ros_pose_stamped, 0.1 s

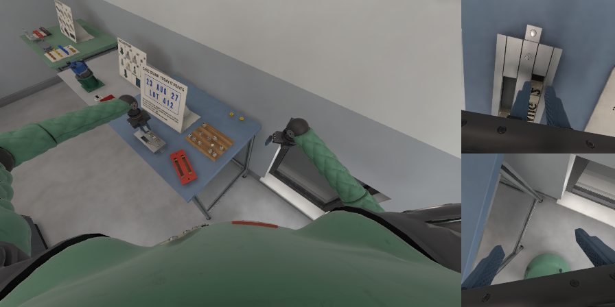R 584 -309 107, 28 8 -96, -18 -98 -13, 110. L 817 456 49, 0 0 -100, 69 -72 0, 22. Base. Camera 132 -5 799, 52 -5 -85, -10 -99 0
right_pose: {position: {x: 0.5837, y: -0.3088, z: 0.1074}, orientation: {x: -0.985, y: 0.097, z: -0.135, w: 0.055}}
right_gripper: {position: 0.1100}
left_pose: {position: {x: 0.8175, y: 0.4559, z: 0.0490}, orientation: {x: 0.928, y: 0.373, z: 0.002, w: 0.001}}
left_gripper: {position: 0.0222}
base: {forward: 0.0000, left: 0.0000, turn_left: 0.000}

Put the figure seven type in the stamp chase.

right_pose: {position: {x: 0.5833, y: -0.3087, z: 0.1074}, orientation: {x: -0.984, y: 0.098, z: -0.135, w: 0.055}}
left_pose: {position: {x: 0.8119, y: 0.4326, z: 0.0701}, orientation: {x: 0.911, y: 0.413, z: 0.001, w: 0.001}}
